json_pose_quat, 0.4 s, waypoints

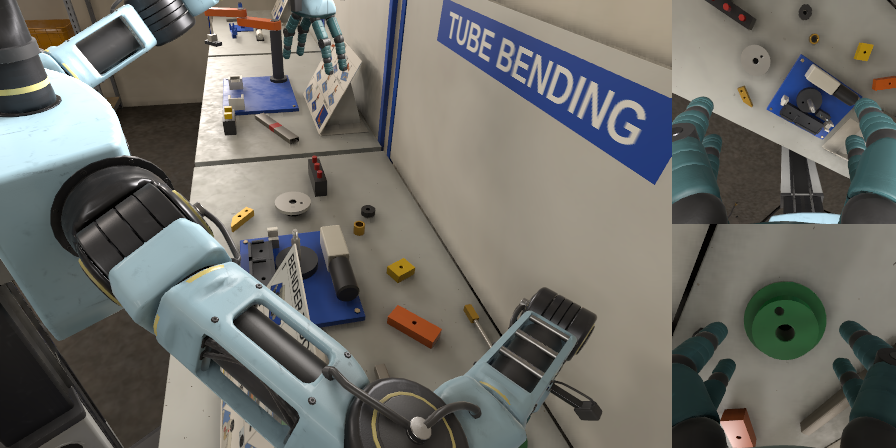R 416 -520 68, 0 0 -100, -100 -8 0, 92, tips 19 -54 131, 19 54 131, -19 54 131, -19 -54 131. L 562 93 437, 0 0 -100, 0 -100 0, 112, tips 19 66 131, 19 -66 131, -19 -66 131, -19 66 131. Base. Camera 0 -564 685, 55 57 -62, 73 -69 2
{"right": {"position": [0.416, -0.520, 0.068], "rotation": [0.002, -0.735, 0.678, 0.001], "gripper": 0.092, "thumb": [0.019, -0.054, 0.131], "index": [0.019, 0.054, 0.131], "middle": [-0.019, 0.054, 0.131], "ring": [-0.019, -0.054, 0.131]}, "left": {"position": [0.562, 0.093, 0.437], "rotation": [0.001, -1.000, 0.000, 0.001], "gripper": 0.112, "thumb": [0.019, 0.066, 0.131], "index": [0.019, -0.066, 0.131], "middle": [-0.019, -0.066, 0.131], "ring": [-0.019, 0.066, 0.131]}, "base": [0.000, 0.000, 0.000]}

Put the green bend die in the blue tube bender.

{"right": {"position": [0.415, -0.520, 0.033], "rotation": [0.002, -0.728, 0.686, 0.002], "index": [0.019, 0.054, 0.132], "middle": [-0.019, 0.054, 0.132], "ring": [-0.019, -0.054, 0.132]}, "left": {"rotation": [0.000, -1.000, 0.000, 0.000]}}
